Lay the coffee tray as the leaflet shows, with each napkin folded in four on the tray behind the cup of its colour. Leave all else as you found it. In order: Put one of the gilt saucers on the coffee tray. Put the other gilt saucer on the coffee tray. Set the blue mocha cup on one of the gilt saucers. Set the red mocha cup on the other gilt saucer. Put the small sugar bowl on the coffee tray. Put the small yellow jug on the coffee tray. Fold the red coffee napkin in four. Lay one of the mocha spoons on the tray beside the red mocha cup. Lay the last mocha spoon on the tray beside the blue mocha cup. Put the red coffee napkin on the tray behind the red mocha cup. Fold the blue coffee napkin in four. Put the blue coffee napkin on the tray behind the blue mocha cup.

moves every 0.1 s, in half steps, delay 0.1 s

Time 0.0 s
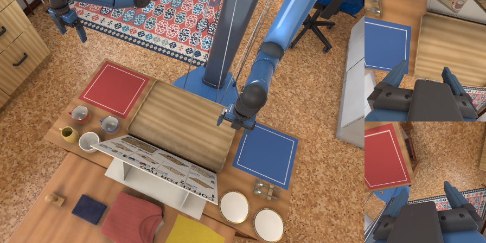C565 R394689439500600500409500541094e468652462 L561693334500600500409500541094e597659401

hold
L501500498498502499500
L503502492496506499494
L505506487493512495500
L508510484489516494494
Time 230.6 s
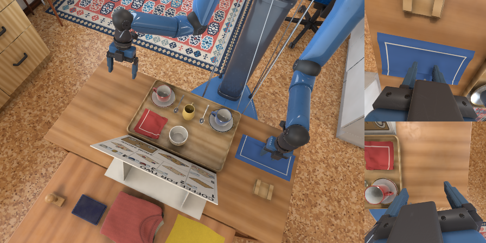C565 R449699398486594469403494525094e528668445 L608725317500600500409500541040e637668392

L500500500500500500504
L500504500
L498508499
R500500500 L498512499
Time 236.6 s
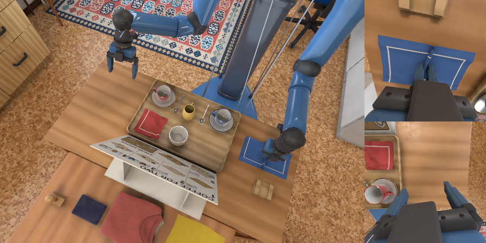C565 R449699399486594469403494525094e528668445 L608730316499600500409500541010e637668391

L501506503500500500508
hold
L502508501502500501497
hold
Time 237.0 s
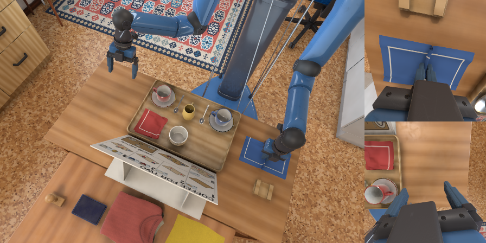C565 R449700398486594469403494525094e528668445 L608730316499600500409500541008e637668391

hold
L500506500500500500505
L499506502500500500514
L501508503500500500505
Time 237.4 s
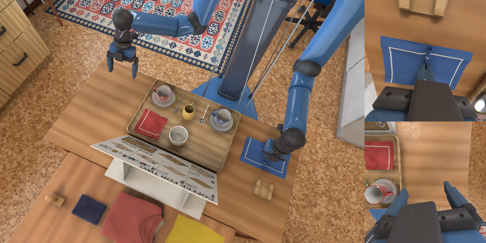C565 R449699399486594469403494525094e528668445 L608730316499600500409499541003e637668391

L501508503500500500495
hold
L500506500
hold
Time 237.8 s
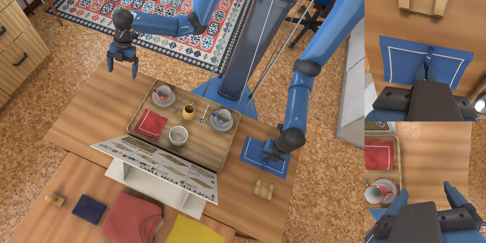C565 R449699399486594469403494525094e528668445 L608730317499600500409500541002e637668391

hold
L502508501
hold
L500506500
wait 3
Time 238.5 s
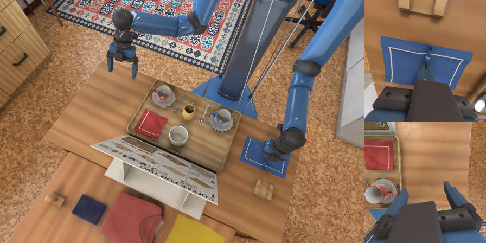C565 R449699399486594469403494525094e528668445 L608730316499600500409499541002e637668391

L502508501
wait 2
L500500500
L500492500
L500480500
L499470502
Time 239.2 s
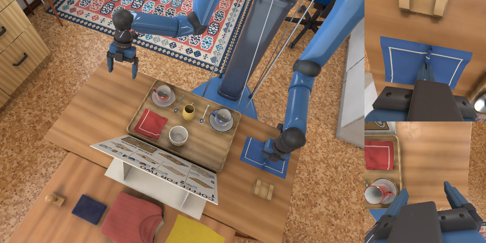C565 R449700398486594469403494525094e528668445 L608729316499600500409499541002e637668391

L500462500
L501456498503502499500
L499454496
L498456495
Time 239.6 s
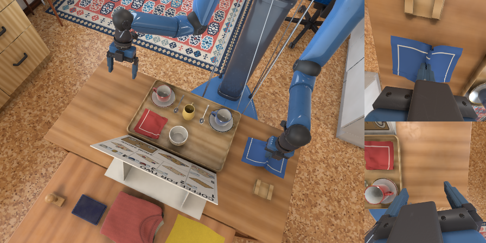C565 R449699399486594469403494525094e528668445 L608720316500600501409499542002e637668390

L498456493
L496456492
L495456490
L494456487
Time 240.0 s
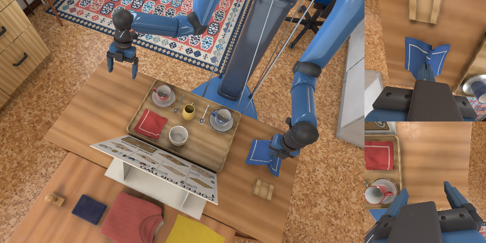C565 R449699398486594469403494525094e528668445 L607710315500600501409499542002e635667387

L493458485
L492460480
L490466475
L487472472
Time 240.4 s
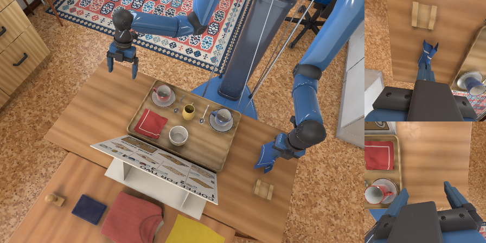C565 R449699398486594469403494525094e528668445 L605701311500600501409499542002e633665381

L486482469
L486490467
L489494471
L491496478
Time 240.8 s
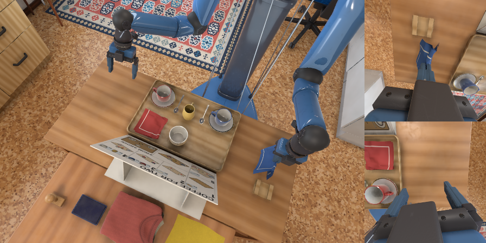C565 R449700398486594469403494525094e528668445 L602698304500600501409499542002e630662374

L493498483
L494496487
hold
hold
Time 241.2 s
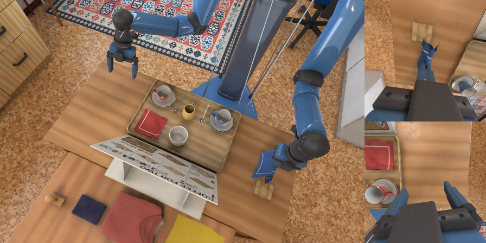C565 R449699398486594469403494525094e528668445 L601697300500600501409499542002e629661371

hold
hold
hold
hold
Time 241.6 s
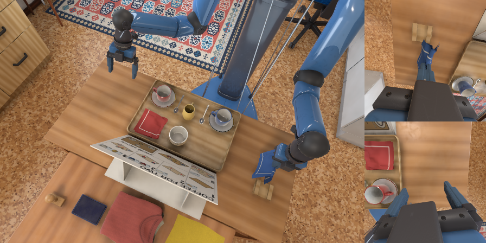C565 R449700398486594469403494525094e528668445 L601697300500600501409499542002e629661371

hold
L500500500 B500498500
B500488500
B500475500
B500467500
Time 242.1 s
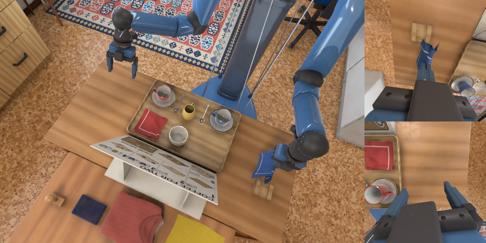C565 R447699399485594470403493525094e523668448 L599698301499600501409499542002e624661373

B500466500
B500473500
B500487500
hold
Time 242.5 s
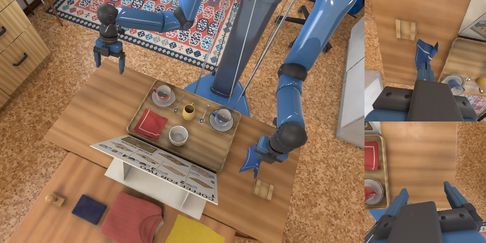C565 R432701406487594469403495525094e513668452 L584697308501600501409500542002e614661378

hold
hold
hold
hold
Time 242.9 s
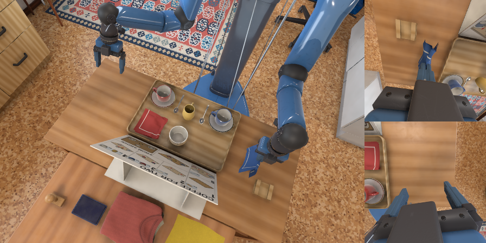C565 R436699404485594470403493525094e513668452 L587698306499600501409499541002e615661378

hold
hold
R505496498
hold
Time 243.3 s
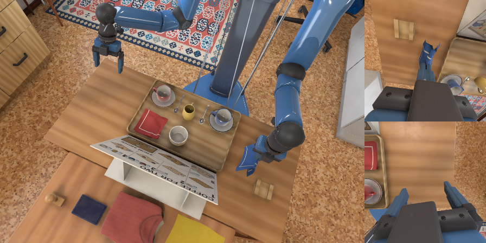C565 R434700405486594469403494525094e513668452 L585697307500600501409500542002e614661378

hold
hold
hold
hold
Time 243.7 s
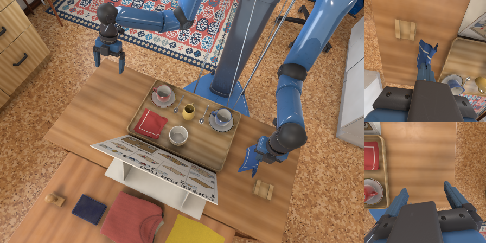C565 R434700405486594469403494525094e513668452 L586697307500600501409499542002e614661378

hold
hold
hold
hold
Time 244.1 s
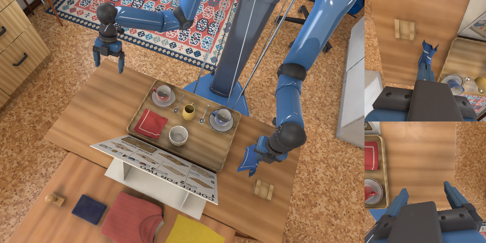C565 R434699405486594469403494525094e513668452 L586697307500600501409499542002e614661378

hold
hold
hold
hold
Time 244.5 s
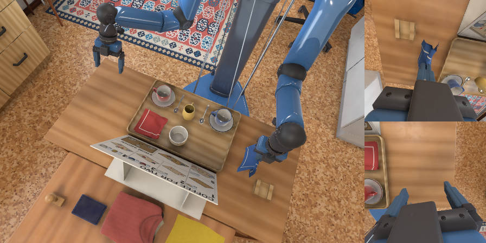C565 R434700405486594469403494525094e513668452 L586697307500600501409499542002e614661378

hold
hold
hold
hold
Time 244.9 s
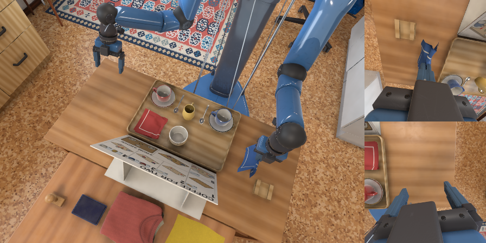C565 R434700405486594469403494525094e513668452 L586697307500600501409499542002e614661378

hold
hold
hold
L497502501
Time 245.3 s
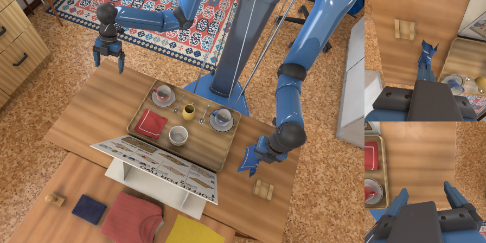C565 R434700405486594469403494525094e513668452 L586697307500600501409499542002e614661378

L493506502499500497500
L489512500
L487514502499500497500
L484516503497500497500
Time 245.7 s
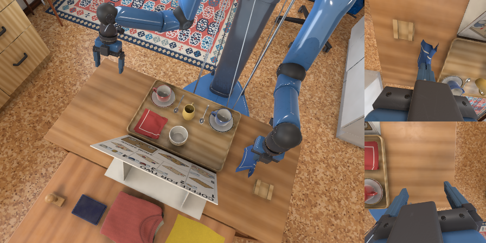C565 R434700405486594469403494525094e513668452 L584700307502600500409501542002e613661378

L480520503496500494500
L477518505498500495500
L475514506498500495500
L474512508498500495500
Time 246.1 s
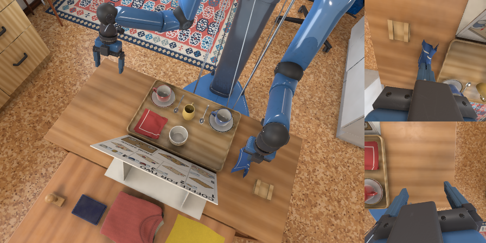C565 R434700405486594469403494525094e513668452 L579704308506600498409506542002e611661379

L473510510496500494500
L473506510496500494500
L473504511498500495500
L473502511498500495500
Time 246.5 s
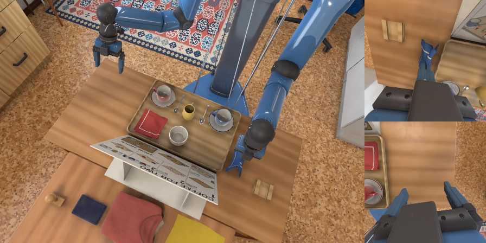C565 R434700405486594469403494525094e513668452 L573705310510599496410511541002e608660380

L473500511498500495500
L473500511498500495500
L474500512498500495500
L474502514498500495500
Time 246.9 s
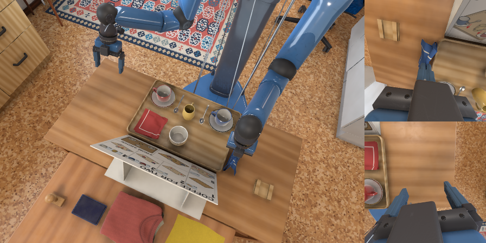C565 R434700405486594469403494525094e513668452 L566706313514599494410516541002e604660381

L472502513498500495500
L472504513498500495500
L473504511498500495500
L473504510498500495500
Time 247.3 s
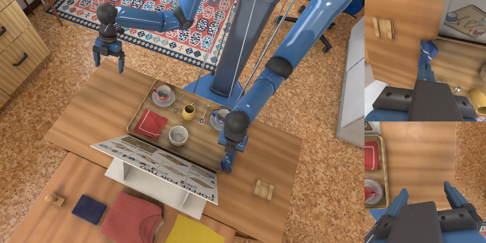C565 R434700405486594469403494525094e513668452 L560707316518598492411520541002e601659382

L473504511498500495500
L474506512498500495500
L474508512
L479510512499500497500
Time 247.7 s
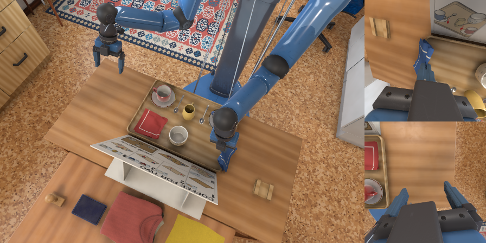C565 R434700405486594469403494525094e513668452 L554708318522597490412524540002e597657382

L481510510499500496500
L485510507499500497500
L485508505499500497500
L490506505
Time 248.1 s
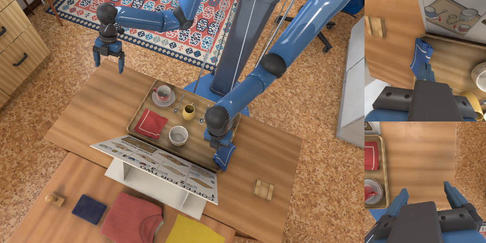C565 R434700405486594469403494525094e513668452 L551711320524596490412526540002e594656382

L495502502
L497502501
hold
hold
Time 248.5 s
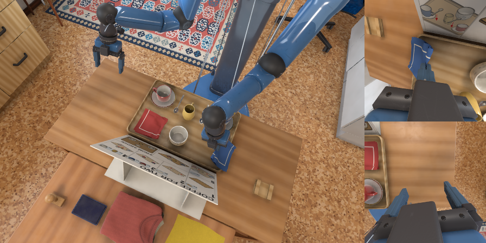C565 R434700405486594469403494525094e513668452 L550711321525596490412527540002e593656382

hold
hold
hold
L499500502
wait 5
L497502501498500499500
L495504502
L492508506499500497500
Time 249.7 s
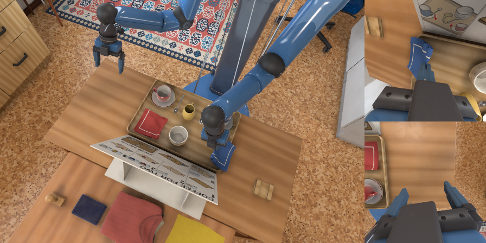C565 R434700405486594469403494525094e513668452 L549712321525596489412527540002e593656382

L489512507
L487514506499500497500
L485516507499500497500
L482516508499500497500
